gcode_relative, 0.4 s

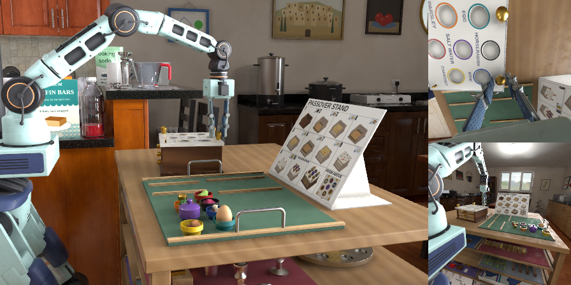R 642 111 150, 0 0 -100, 98 20 0, 33. Base. Camera 283 -1374 376, 22 96 -17, 97 -23 1

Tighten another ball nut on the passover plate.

G91 G1 X-0.3 Y0.1 Z0.0 A-0.1 B0.0 C46.1 S33.1
